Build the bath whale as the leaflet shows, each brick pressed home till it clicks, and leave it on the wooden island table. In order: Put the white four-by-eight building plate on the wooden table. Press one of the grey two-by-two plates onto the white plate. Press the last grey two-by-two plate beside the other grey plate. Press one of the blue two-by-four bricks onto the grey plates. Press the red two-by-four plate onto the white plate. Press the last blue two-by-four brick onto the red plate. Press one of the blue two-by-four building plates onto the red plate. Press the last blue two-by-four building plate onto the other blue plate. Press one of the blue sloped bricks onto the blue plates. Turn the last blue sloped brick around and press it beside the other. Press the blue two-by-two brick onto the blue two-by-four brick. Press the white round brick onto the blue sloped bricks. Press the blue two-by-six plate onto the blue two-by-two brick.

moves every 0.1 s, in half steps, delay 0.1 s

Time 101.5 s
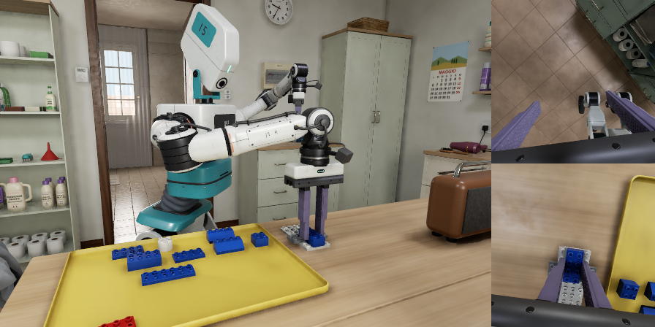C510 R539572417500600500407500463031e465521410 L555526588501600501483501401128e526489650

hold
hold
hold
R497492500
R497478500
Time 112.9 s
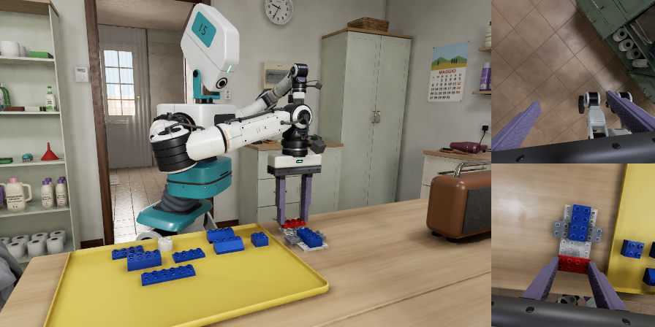C510 R530570435499600500406500465057e461521409 L555526588501600501483501401128e526489650

hold
R502500499
R502502499
R500504500
R500506500
hold
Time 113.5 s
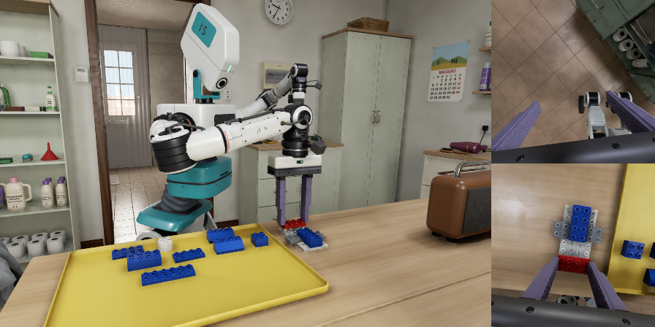C510 R530570435499600500406500465057e461521409 L555526588501600501483501401128e526489650

R502504499
hold
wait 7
R500502500
R498502501
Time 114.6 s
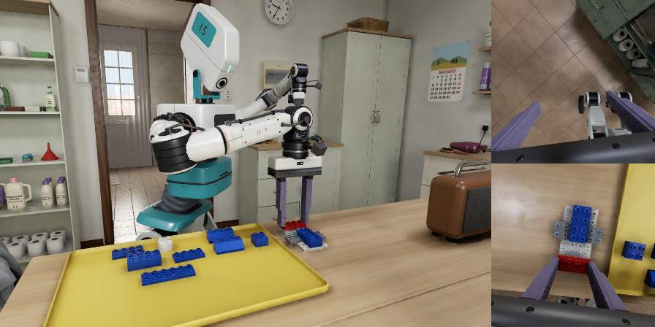C510 R530571435499600500406500465057e461521409 L555526588501600501483501401128e526489650

R498502501
R498502501
R500502500
R500502500
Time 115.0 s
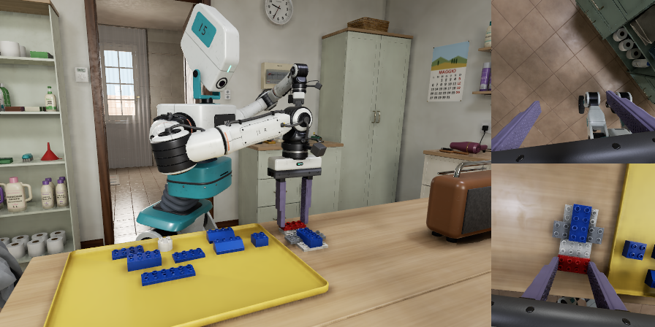C510 R530571435499600500406500465057e461521409 L555526588501600501483501401128e526489650

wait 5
R500502500
hold
R500504500
hold
hold
hold
hold
R500508500
R500512500
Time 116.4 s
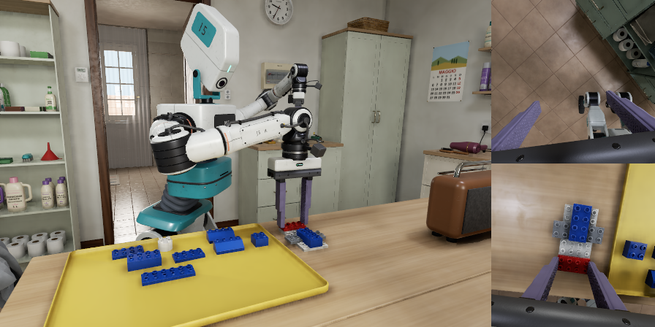C510 R530572435499600500406500465057e461522409 L555526588501600501483501401128e526489650

R500518500
R500524500
R500528500
R500530500
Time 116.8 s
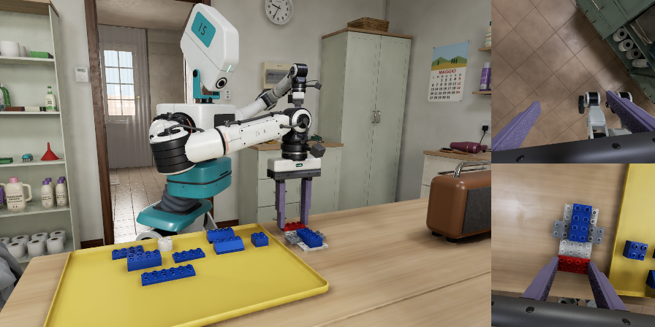C510 R530572435500600500406500465057e461522409 L555526588501600501483501401128e526489650

R500528500
R500530500
R500534500
hold
R500536500
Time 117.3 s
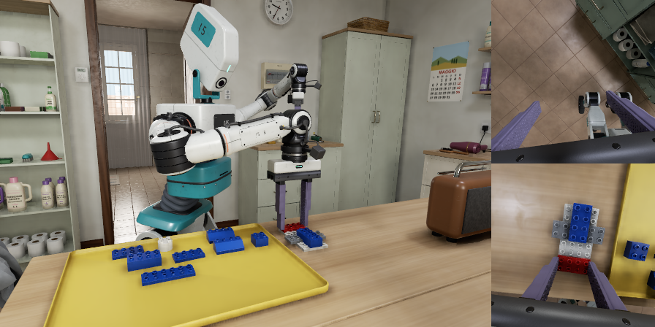C510 R530573435500600500406500465057e461522409 L555526588501600501483501401128e526489650

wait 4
R500538500
hold
hold
R500528500
R500520500
R500514500
R500510500
R500506500
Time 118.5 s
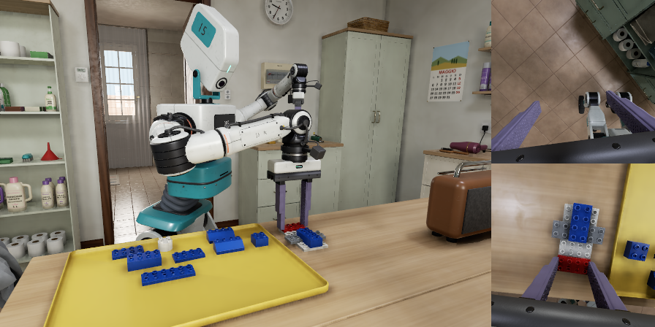C510 R530573435500600500406500465057e461522409 L555526588501600501483501401128e526489650

R502504499
hold
R500504500
hold
hold
R500502500
R500500500
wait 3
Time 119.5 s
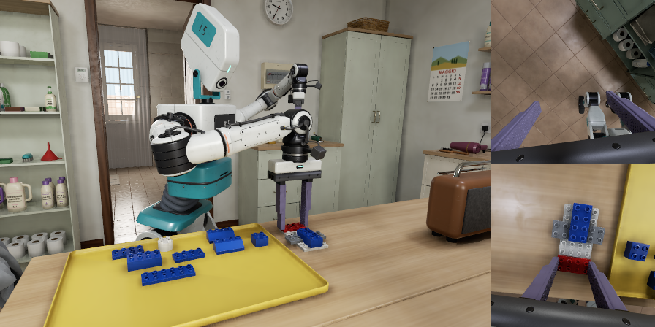C510 R530573435499600500406500465057e461522409 L555526588501600501483501401128e526489650

R500500500500500500514
R498498501500500500511
hold
hold
hold
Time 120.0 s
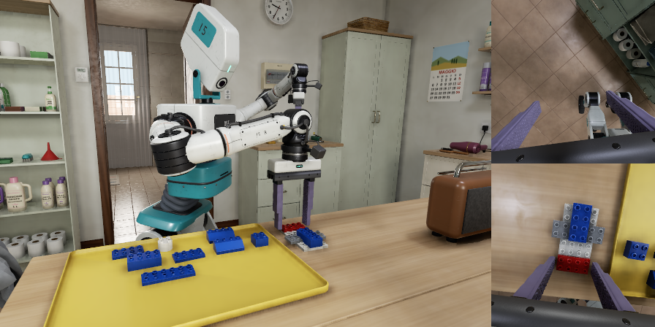C510 R530573436499600500406500465071e461522409 L555526588501600501483501401128e526489650

hold
hold
hold
R502488499
R500472500
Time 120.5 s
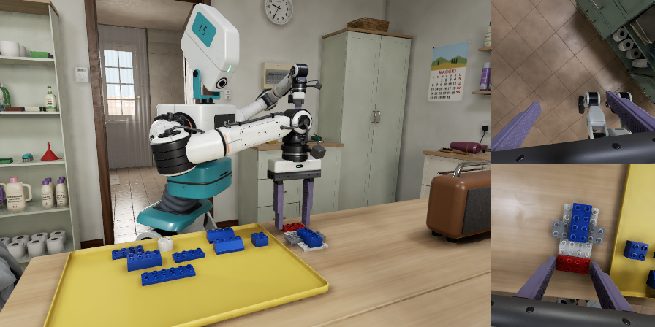C510 R530573435499600500406499465068e461522409 L555526588501600501483501401128e526489650

R497454500
R493444498
R477450488e481468493 Le500500500
R456462477
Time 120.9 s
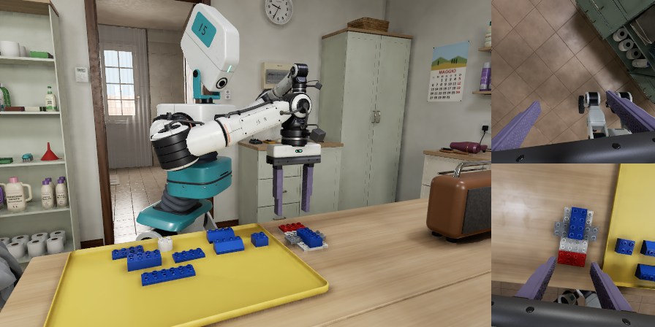C510 R529563435500600500406500465068e462519409 L555526588501600501483501401128e526489650

R443480467500498500500
R438496464
R433500462
R433500462
